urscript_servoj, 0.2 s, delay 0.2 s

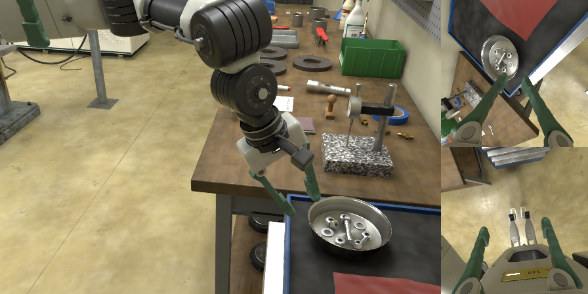R joints 170 0 -87 98 -83 53 -167, 353 28 418, 0 0 -100, 0 -100 0, 124. L joints 125 -2 -98 47 -81 -15 75, 784 108 158, 42 19 -89, -80 -39 -46, 35. Torso joints 463. Camera 728 -475 593, -13 85 -50, 99 16 1
servoj([2.9623, 0.0076, -1.5195, 1.7137, -1.4468, 0.9194, -2.9209]) # right
rq_move(0) # right
servoj([2.1806, -0.0419, -1.7137, 0.8163, -1.4222, -0.2533, 1.3021]) # left
rq_move(184) # left
set_torso([0.463])

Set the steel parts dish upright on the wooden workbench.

servoj([2.9591, 0.0076, -1.5185, 1.7159, -1.4442, 0.9162, -2.9166]) # right
servoj([2.1357, -0.1203, -1.7552, 0.6630, -1.3613, -0.2480, 1.2199]) # left
rq_move(194) # left
set_torso([0.465])
